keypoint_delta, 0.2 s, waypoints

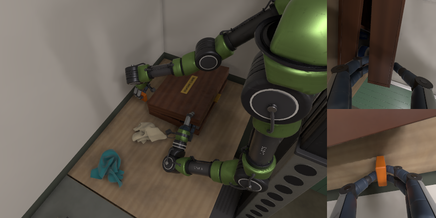R -151 934 833, -15 98 12, -62 0 -79, 15, tips 0 -16 145, 12 16 147, -12 16 146. L 105 883 617, 42 21 88, -2 -97 24, 45, tips 0 32 145, 12 -31 146, -12 -30 146. Base. Camera 983, -3 79 61, 100 3 0

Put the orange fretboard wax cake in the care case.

R500500500491500489508499511t500513494i500489496m500489496 L499499501500516496499487503t500490498i500511498m500509498 B500500500
